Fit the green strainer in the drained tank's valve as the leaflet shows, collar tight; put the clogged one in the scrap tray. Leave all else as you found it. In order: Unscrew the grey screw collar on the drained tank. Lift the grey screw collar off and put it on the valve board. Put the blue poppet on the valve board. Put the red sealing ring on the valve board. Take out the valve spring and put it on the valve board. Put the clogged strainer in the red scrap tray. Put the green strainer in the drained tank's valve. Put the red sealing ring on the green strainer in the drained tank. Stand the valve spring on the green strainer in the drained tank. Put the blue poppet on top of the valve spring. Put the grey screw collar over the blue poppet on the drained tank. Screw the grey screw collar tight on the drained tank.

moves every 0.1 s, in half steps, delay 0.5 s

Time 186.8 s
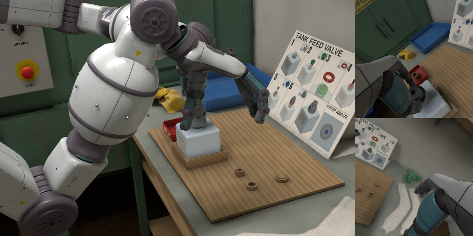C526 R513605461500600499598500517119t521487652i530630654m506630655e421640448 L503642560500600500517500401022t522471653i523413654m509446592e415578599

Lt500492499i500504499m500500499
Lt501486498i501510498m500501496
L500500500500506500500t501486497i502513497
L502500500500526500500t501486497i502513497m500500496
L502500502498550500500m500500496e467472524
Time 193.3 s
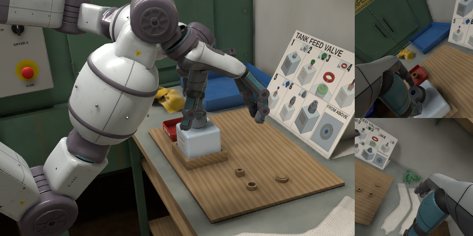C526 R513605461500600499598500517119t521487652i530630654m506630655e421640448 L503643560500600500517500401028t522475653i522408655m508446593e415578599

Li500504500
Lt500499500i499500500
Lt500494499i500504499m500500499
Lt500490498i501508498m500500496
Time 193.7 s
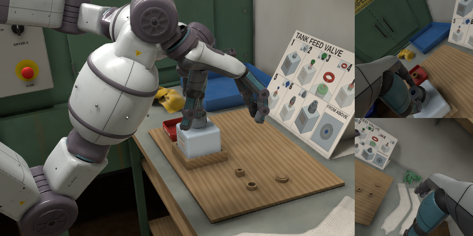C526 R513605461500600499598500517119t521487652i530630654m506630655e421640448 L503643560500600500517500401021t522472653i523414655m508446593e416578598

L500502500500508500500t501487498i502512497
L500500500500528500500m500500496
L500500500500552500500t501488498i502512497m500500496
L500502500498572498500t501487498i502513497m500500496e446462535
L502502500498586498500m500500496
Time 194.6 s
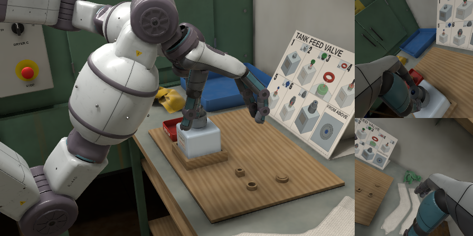C526 R513605461500600499598500517119t521487652i530630654m506630655e421640448 L504643560500600501490501401017t521469653i523418654m508446587e412576601

L500502498496592496500
L500502498494580498500m500498498
L500502498494572498500e468470510
L500502498494564498500
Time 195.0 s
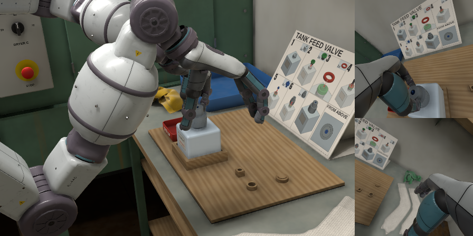C526 R513605461500600499598500517119t521487652i530630654m506630655e421639448 L504643561499600501426500433017t521469653i523418655m508446582e396566609

L500502500496556498500e498480502
L502502500496554500500
L502502500498554500500t504488497
L502502498498554500500
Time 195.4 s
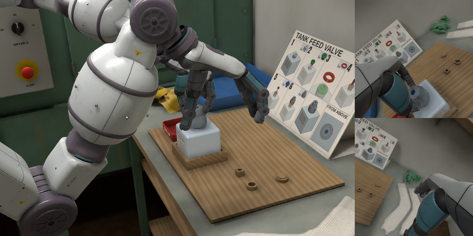C526 R513605461500600499598500517119t521487652i530630654m506630655e421639448 L504643560499600501400499494017t521469653i523418655m508444579e382559614

L500502500498554500500
L500502498498554500500
L500502498498560500500
L500502498498568500500
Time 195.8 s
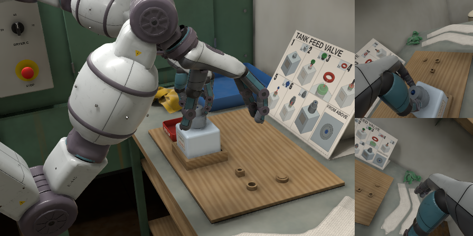C526 R513605461500600499598500517119t521487652i530630654m506630655e421640448 L504643560500600500407500536018t521469653i523418655m508444578e381554614

L500502498498568502500t501492498i501508498
L500500498500556502500t500499500i500501500
L500500498500538502500t500501500i500499500
L500500498500518502500
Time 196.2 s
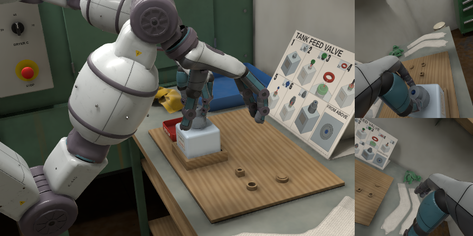C526 R513605461500600499598500517119t521487652i530630654m506630655e421640448 L504643560501600500429500570018t522469653i523418655m508444578e384555614

Lt499500500i500499500
Lt499500500i500499500
L500502500500492500500t500503500i500496500
L502502502500472500500t500507500i499491500m500501506
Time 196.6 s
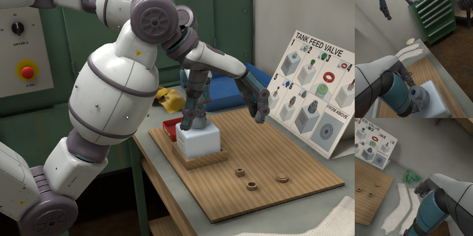C526 R514605461500600499598500517119t521487652i530630654m506630655e421640448 L504643560501600499465501594020t523471653i523418655m508444578e393560611

L500500502502452500500t499508500m500502509
L498498500500440500500t499504500i499494500m500502509
L498500500500436500500t499499500m500500507e457476512
L498500502500438500500m500500505
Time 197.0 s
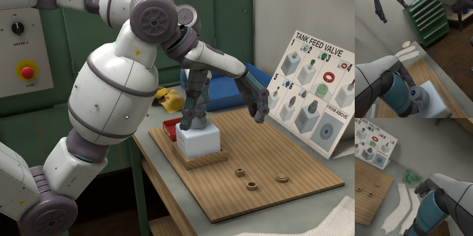C526 R513605461500600499598500517119t521487652i530630654m506630655e421639448 L504643559500600499469501595022t522473653i523416655m508444578e395561611

L500500502502442498500t500498500m500500504
L500500500502444498500
L500498500500444498500
L500498500500444498500
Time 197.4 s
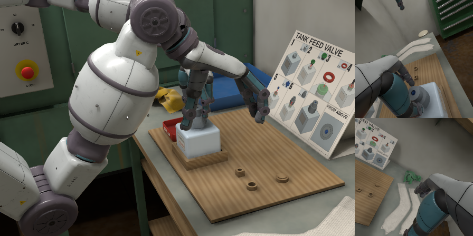C526 R513605461500600499598500517119t521487652i530630654m506630655e421639448 L504643560499600500437500578033t522480653i522407655m508446588e389559613

L500500500502444500500
L500500500502444500500
L500500500502444498500
L500500502502438498500
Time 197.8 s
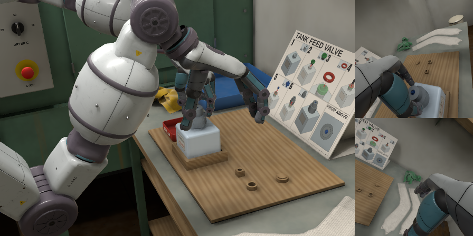C526 R513605461500600499598500517119t521487652i530630654m506630655e421640448 L504643560499600500410499545031t521477653i522406655m508446592e382555614

L500500502502426500500
L500498500504418500500
L500498500504406500500e567536480
L500500500504396502500
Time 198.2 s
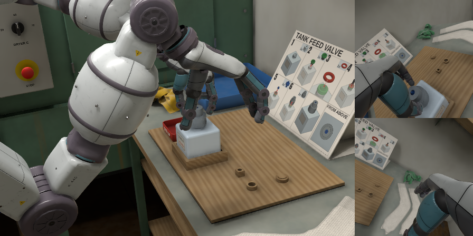C526 R513605461500600499598500517119t521487652i530630654m506630655e421640448 L504643560499600499400499505031t521477653i522406655m508446592e380556614

L502498500504392502500
L500500498504392504500e604550456
L498500498504402504500
L500500498506416504500
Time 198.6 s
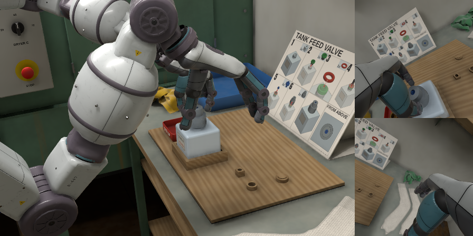C526 R513605461500600499598500517119t521487652i530630654m506630655e421640448 L504643560500600499413500451031t521477653i522406655m508446592e385561613

L498500498504436504500e558528465
L500500498504456504500e543508478
L500498500504476502500
hold
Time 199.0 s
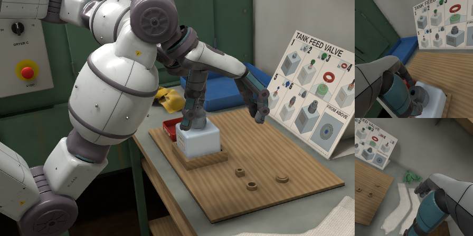C526 R513605461500600499598500517119t521487652i530630654m506630655e421640448 L504643560502600498474498404031t521477653i522406655m508446592e403570606

L500500500500498502500
hold
hold
Lt500498500i500502500
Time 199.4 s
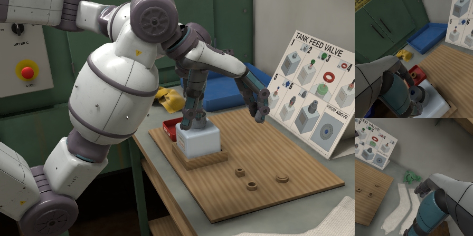C526 R513605461500600499598500517119t521487652i530630654m506630655e421639448 L504643560501600500515500401031t521477653i522406655m508446592e415576600

Lt500495500i500505500
Li500505500
Lt500496500i501505500
Lt500496500i501505500
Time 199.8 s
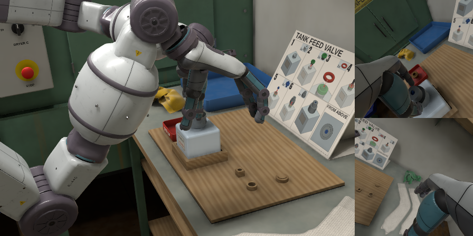C526 R513605461500600499598500517119t521487652i530630654m506630655e421640448 L503643560500600500517500402031t521477653i522406655m508446592e416576599

Lt500496500i501505500
Lt499500500i500505500
Lt500501500i500505500
Lt500495499i500504499
Lt501486497i502512497m500500497
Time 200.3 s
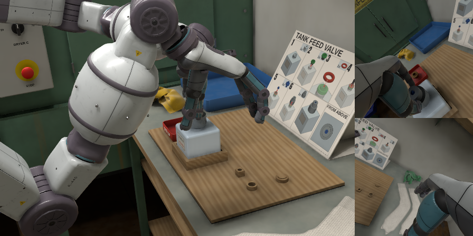C526 R513605461500600499598500517119t521487652i530630654m506630655e421640448 L503643560500600500517500402024t522473653i522411655m508446592e416576599

Lt502477494i503519494m500501496
Lt502476494i503522493
L500498500500504500500i503523493m500500496
L500500500500522500500m500500496
L500500502498544500500t502480495i503520494m500500496
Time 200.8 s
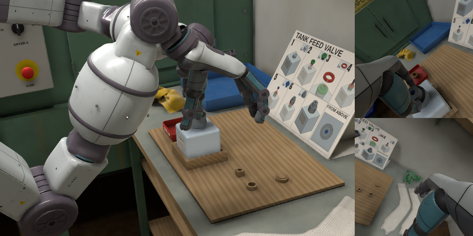C526 R513605461500600499598500517119t521487652i530630654m506630655e421640448 L503643560500600500517500402020t521471653i523417655m508446592e416576599

L500500502498566498500t501483496i503518495m500500496e452464533
L500500502498580498500t501486497i503515496m500500496
L502500500498586498500t501483496i503518495m500500496
L502500500496584498500t501481495i503520494m500499497
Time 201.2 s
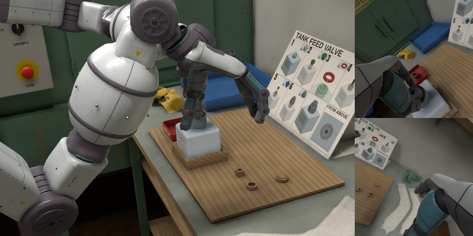C526 R513605461500600499598500517119t521487652i530630654m506630655e421640448 L503643560500600501516501401016t521469653i523417655m509447588e416576599

L502500500496584498500t501478494i503522493e420458532
L500500500496584498500i504523493m500498499
L500500500496584498500
L500500500496582498500m500499499
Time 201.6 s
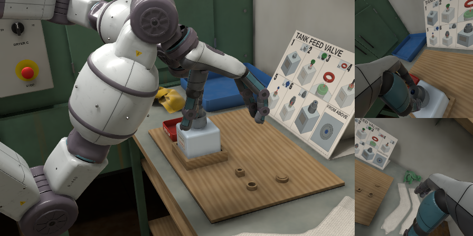C526 R513605461500600499598500517119t521487652i530630654m506630655e421640449 L504643561500600501472501404017t522469653i523417655m509446582e407570605

L500500500496578498500
L500500500494574498500e464470510
L500500498494568498500
L502500498496560500500
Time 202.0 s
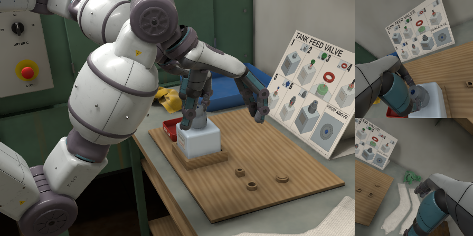C526 R513605461500600499598500517119t521487652i530630654m506630655e421639448 L504643561499600501421500439017t522468653i523417655m509445579e392563611

L502500500496548500500
L502500500496536500500
L500502500496532500500
L500500498498530500500t495479494i504524492
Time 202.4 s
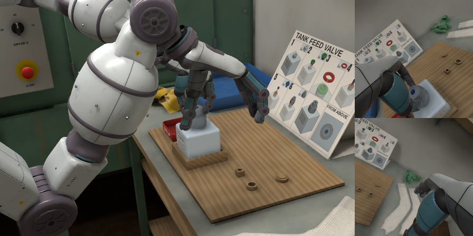C526 R513605461500600499598500517119t521487652i530630654m506630655e421640448 L504643560500600501400500493017t522468653i523417655m509444579e382557614

L502500498498524500500
L500500500500500500500
hold
hold
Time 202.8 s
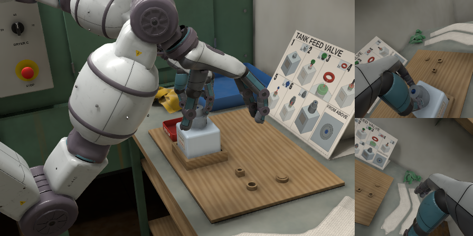C526 R513605461500600499598500517119t521487652i530630654m506630655e421640448 L505643560500600500404500529016t526467653i523417655m509444578e380555615

Lt495479494
hold
hold
L500500498500508502500
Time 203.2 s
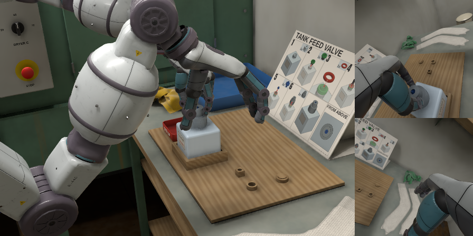C526 R513605461500600499598500517119t521487652i530630654m506630655e421640449 L505643560501600500409501540016t526467653i523418655m509444578e381554614

L500500498500516502500t494479494
L502500498500516502500
hold
hold
Lt496481495i504523493
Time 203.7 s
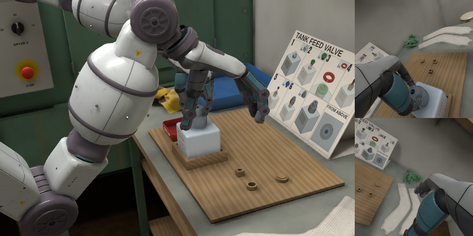C526 R513605461500600499598500517119t521487652i530630654m506630655e421640448 L504643560501600500408501539016t525467653i523418655m509444578e380554615

L500498500t496491498i502511498
Lt499500500i500499500
Lt500501500
hold
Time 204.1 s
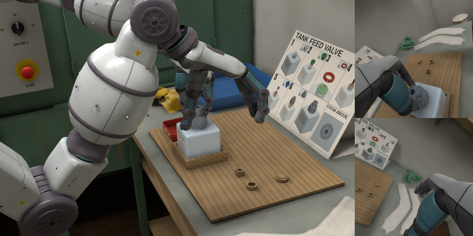C526 R513605461500600499598500517119t521487652i530630654m506630655e421640449 L505643560500600500411500546016t525467653i523418655m509444578e381555614

Lt500500499i500499500
L500496500t500501500
L500484500t499505500i499495500m500500502
L500470500t497509500i499492500m500501507
L496454498500496500500t497511500i499489500m500500507
L492444496500490500500t497511500i499489500m500500507
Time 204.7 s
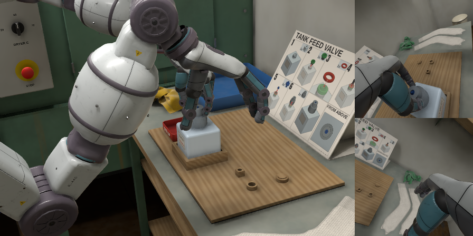C526 R513605461500600499598500517119t521487652i530630654m506630655e421640448 L505643560500600500411500546019t526470653i523416655m509444578e382555614

L480438493500486502500t498510500i500489500m500500507
L467436490500484502500t499511500i500489500m500501506
L457448486500484500500t499511500i500489500m500501504
L453462485500484500500t500511500i500489500
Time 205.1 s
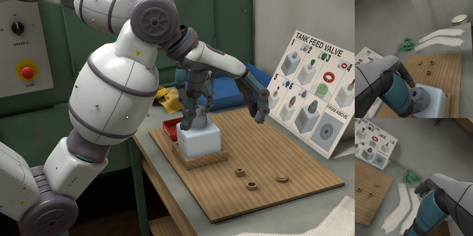C526 R513605461500600499598500517119t521487652i530630654m506630655e421640448 L505640560500600500411500546026t525474653i522411655m509445581e381554615

L457474482500488500500t500508500i500492500m500500501
L461484486500492502500
L469492490500494502500
L477494491
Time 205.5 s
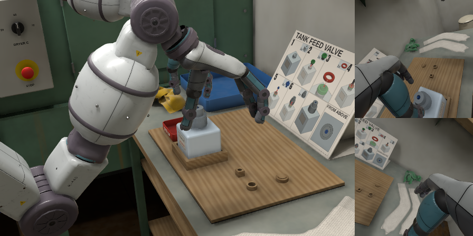C526 R513605461500600499598500517119t521487652i530630654m506630655e421640449 L500627559500600500407500538046t522488653i521397655m509445591e375550616

L488496495500498500500
hold
hold
hold
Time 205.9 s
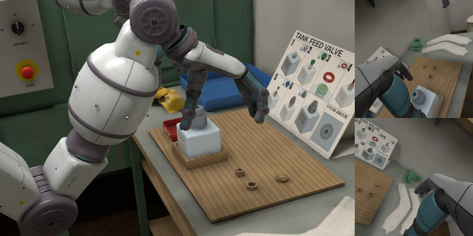C526 R513605461500600499598500517119t521487652i530630654m506630655e421640449 L491620556500600500404500529063t522499653i521385655m509446593e366547616

hold
hold
hold
hold
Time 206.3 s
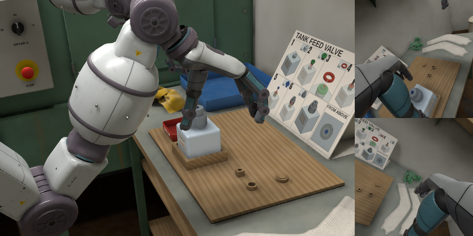C526 R513605461500600499598500517119t521487652i530630654m506630655e421640449 L488619554500600500404500527064t521500653i521385655m509446593e363546616

hold
hold
hold
hold
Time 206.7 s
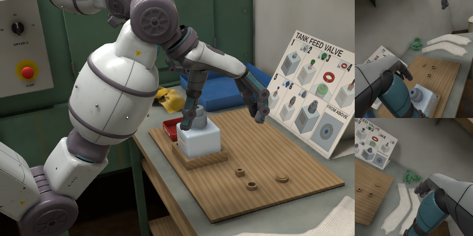C526 R513605461500600499598500517119t521487652i530630654m506630655e421640448 L488620554500600500404500527064t521500653i521385655m509446593e363546616

hold
hold
hold
hold
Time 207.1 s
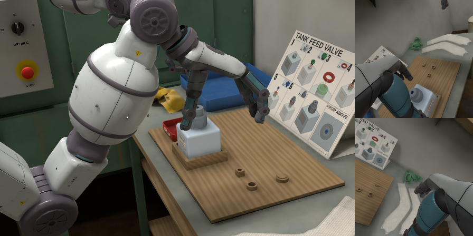C526 R513605461500600499598500517119t521487652i530630654m506630655e421640448 L488620554500600500404500527064t521500653i521385655m509446593e363546616

hold
hold
hold
hold
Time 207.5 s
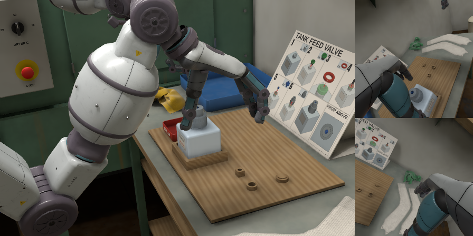C526 R513605461500600499598500517119t521487652i530630654m506630655e421640448 L488620555500600500404500527064t521500653i521385655m509446593e363546616

done
